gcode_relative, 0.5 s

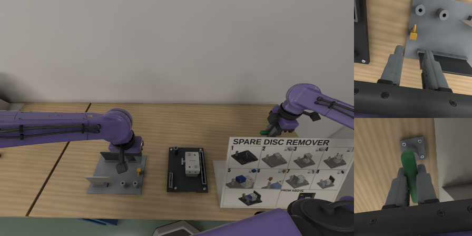R 376 -490 142, 1 0 -100, -96 26 -1, 17. L 400 77 141, 0 0 -100, 26 96 0, 32. Base. Camera 126 -19 659, 63 -16 -76, -24 -97 0

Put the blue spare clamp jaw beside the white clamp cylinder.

T1 G91 G1 X2.9 Y7.3 Z59.5 A0.0 B0.0 C0.0 S0.4
